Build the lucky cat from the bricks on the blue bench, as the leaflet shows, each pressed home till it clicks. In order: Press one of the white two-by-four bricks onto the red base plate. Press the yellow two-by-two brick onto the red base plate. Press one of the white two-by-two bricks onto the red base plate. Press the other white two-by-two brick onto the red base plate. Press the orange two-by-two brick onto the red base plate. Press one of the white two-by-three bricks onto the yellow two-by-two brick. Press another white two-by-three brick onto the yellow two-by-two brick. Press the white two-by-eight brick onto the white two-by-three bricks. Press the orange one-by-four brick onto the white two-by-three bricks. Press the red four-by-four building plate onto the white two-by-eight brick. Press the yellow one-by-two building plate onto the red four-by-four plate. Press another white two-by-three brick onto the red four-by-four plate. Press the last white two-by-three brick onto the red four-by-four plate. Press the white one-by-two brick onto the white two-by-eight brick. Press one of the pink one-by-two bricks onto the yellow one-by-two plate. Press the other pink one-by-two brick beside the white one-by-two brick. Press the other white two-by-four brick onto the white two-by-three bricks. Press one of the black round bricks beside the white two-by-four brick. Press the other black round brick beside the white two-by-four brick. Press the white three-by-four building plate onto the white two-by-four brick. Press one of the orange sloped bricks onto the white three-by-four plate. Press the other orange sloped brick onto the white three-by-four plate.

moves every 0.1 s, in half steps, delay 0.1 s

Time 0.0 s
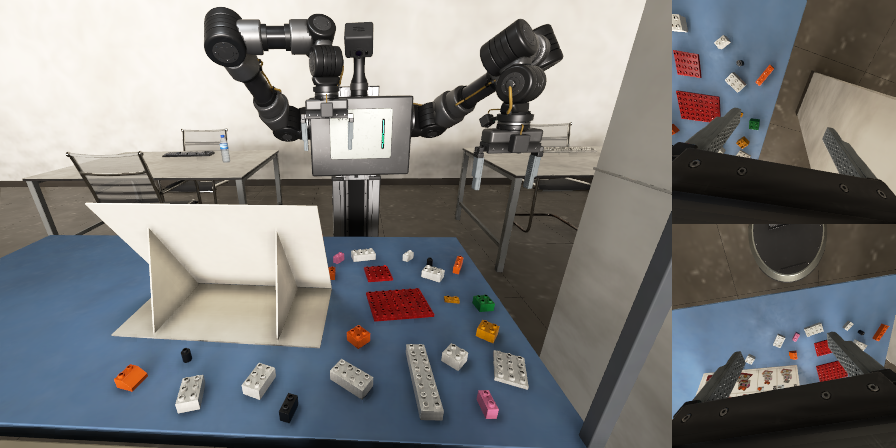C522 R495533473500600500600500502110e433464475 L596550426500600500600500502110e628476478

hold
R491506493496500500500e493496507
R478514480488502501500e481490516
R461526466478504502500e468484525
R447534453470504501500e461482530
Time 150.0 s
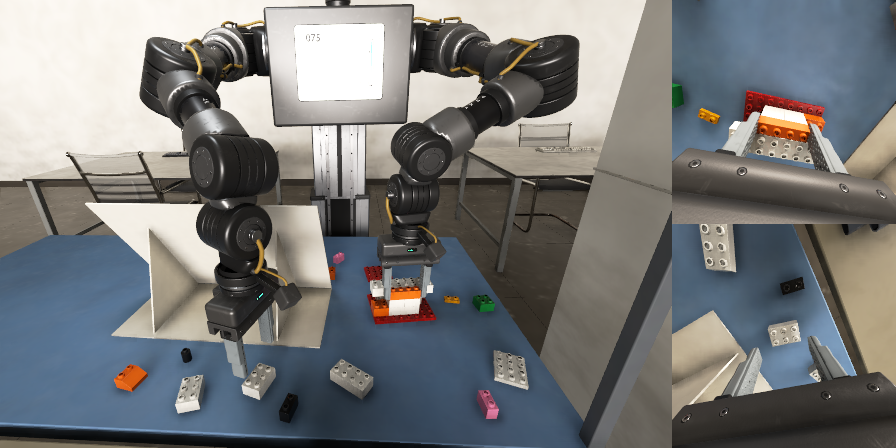C522 R468592344500600500466500406062e438491388 L534594385500600500400500492062e586493393

hold
L500500500
hold
hold
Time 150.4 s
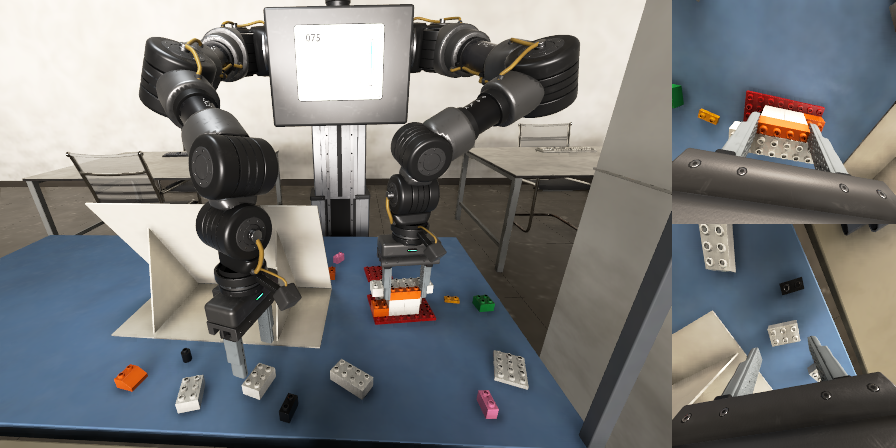C522 R468592344500600500466500406062e438491388 L534594385500600500400500492062e586493393

hold
hold
L500500500500500500516
hold
hold
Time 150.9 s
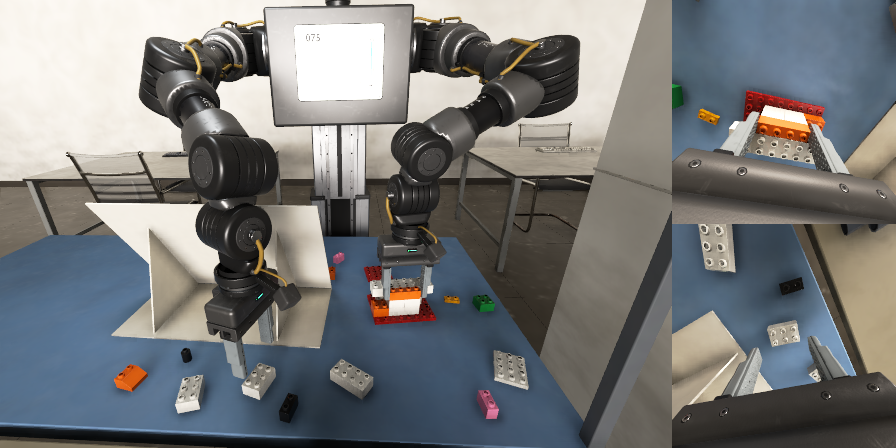C522 R468592344500600500466500406062e438491388 L534594385500600500400500492072e586493393

hold
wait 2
L500488502
L500474504
L499454510500496500500
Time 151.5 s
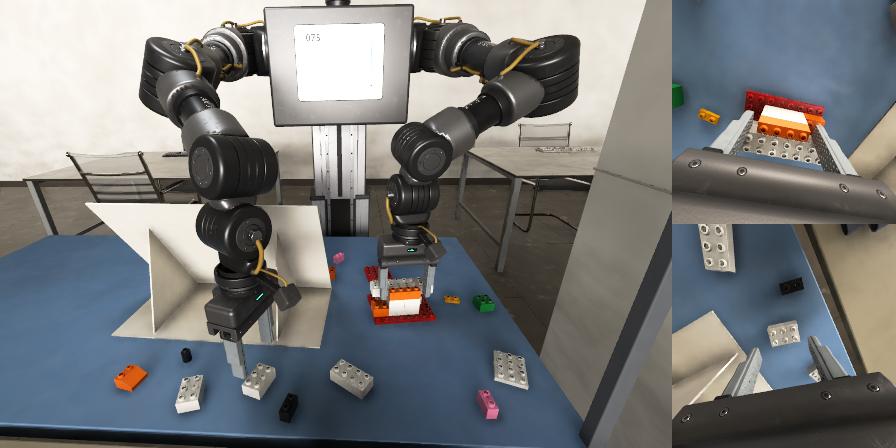C522 R468592344500600500466500406062e438491388 L534592385500600500400500492078e586491393

L498444518500490500500
L495458527500480500500
L495480531500472500500
L495494533500466500500
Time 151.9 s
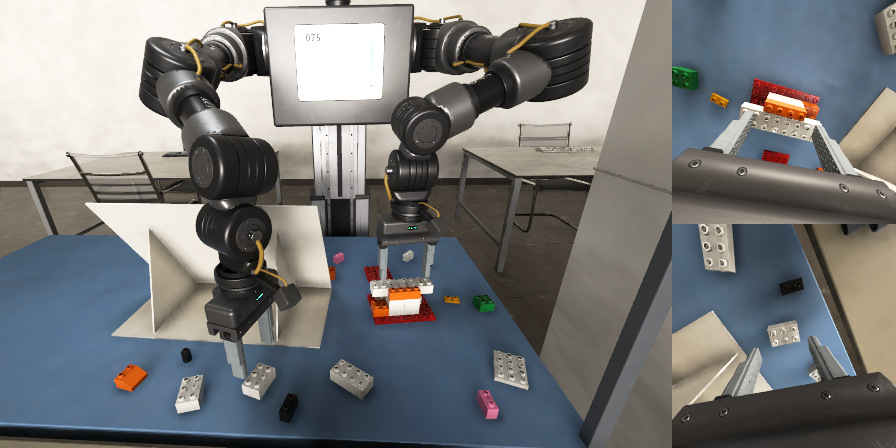C522 R468592344500600500466500406062e438491388 L534583389500600500402500482078e588487392

L495498531500466500500
L495502527500466500500e490496497
L495500527502466500500e483484494
L493498529502468500500e485490495
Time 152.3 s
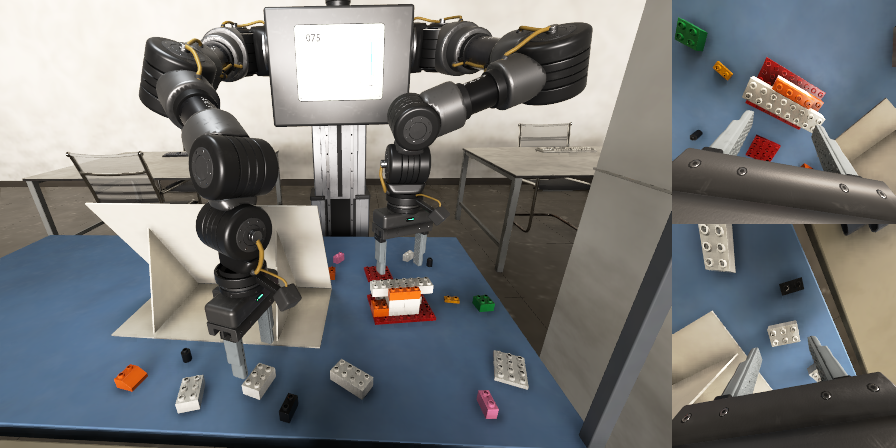C522 R468592344500600500466500406062e438491388 L533583395500600500409500458078e587487392

L491498529500468500500
L493500529500468500500
L497500528500466500500
L497500526500466500500e486496497
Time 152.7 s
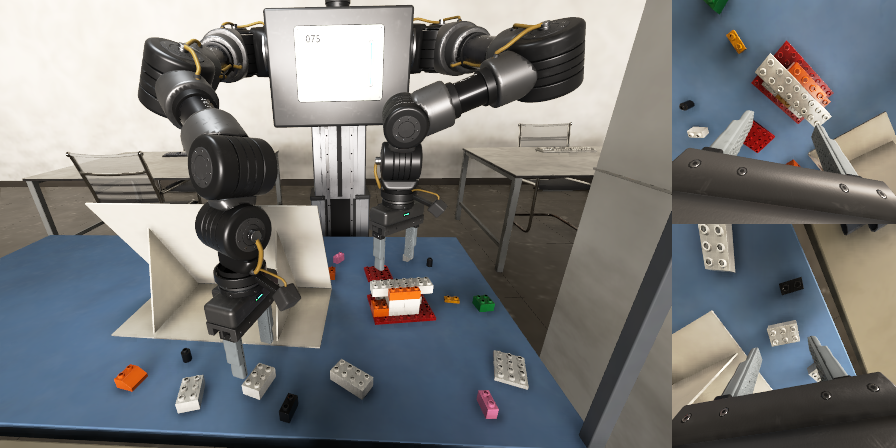C522 R468592344500600500466500406062e438491388 L531582401500600500422500437078e585488392

L495500527500468500500e479482494
L492498525500468500500
L495498527500466500500
L495500529502466500500
